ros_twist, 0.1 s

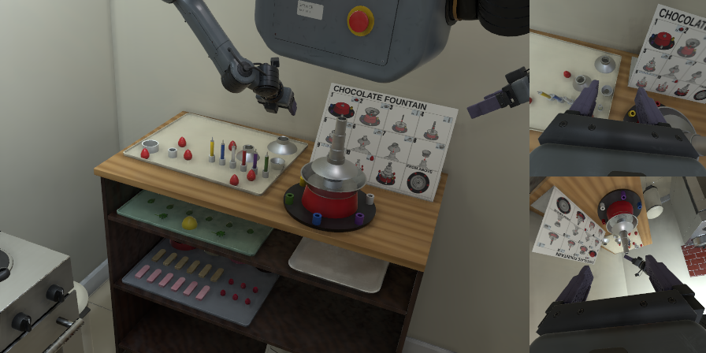R 376 -182 429, 7 76 -64, -100 9 0, 94. L 388 378 257, 75 19 -64, 26 -97 1, 66. Base. Camera -896 -429 861, 73 48 -49, 58 -81 7

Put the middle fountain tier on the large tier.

right_twist: {linear: {x: 0.000, y: 0.000, z: 0.000}, angular: {x: 0.00, y: 0.00, z: 0.00}}
right_gripper: {position: 0.094}
left_twist: {linear: {x: 0.128, y: 0.133, z: 0.003}, angular: {x: 0.03, y: 0.01, z: 0.32}}
left_gripper: {position: 0.066}
cmd_vel: {linear: {x: 0.000, y: 0.000}, angular: {z: 0.00}}
